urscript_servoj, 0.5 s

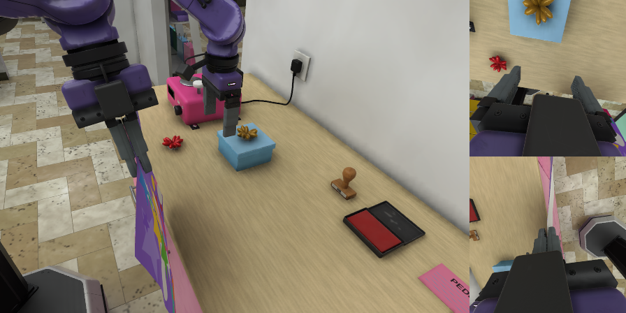R joints 128 2 58 80 90 84 -92, 555 19 254, 32 -11 -94, -70 -70 -15, 5. L joints 136 -5 -17 85 36 -64 42, 564 323 162, 0 0 -100, 71 -70 0, 94. Torso joints 791. Camera 759 -252 517, -20 77 -60, 95 30 7
servoj([2.2425, 0.0325, 1.0133, 1.3981, 1.5784, 1.4689, -1.5992]) # right
rq_move(240) # right
servoj([2.3693, -0.0825, -0.2965, 1.4862, 0.6243, -1.1086, 0.7394]) # left
rq_move(0) # left
set_torso([0.791])

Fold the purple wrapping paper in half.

servoj([2.2464, 0.0211, 1.0108, 1.3824, 1.5846, 1.4937, -1.6227]) # right
rq_move(254) # right
servoj([2.3695, -0.0816, -0.2966, 1.4865, 0.6243, -1.1084, 0.7386]) # left
